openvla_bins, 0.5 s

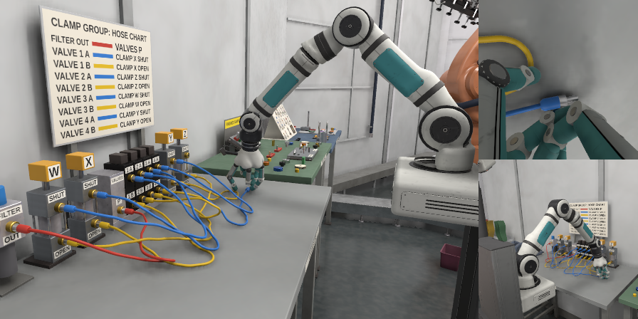R 30 94 1297, -4 89 45, 96 -9 26, 44, tips 0 -45 146, -20 6 93, 17 23 146, -10 13 146, 13 4 124. Base. Camera 393, 1 -98 -22

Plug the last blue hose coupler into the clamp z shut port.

128 125 127 128 128 128 75 128 128 128 128 128 128 128 128 128 128 128 128 128 128 128 128 128 128
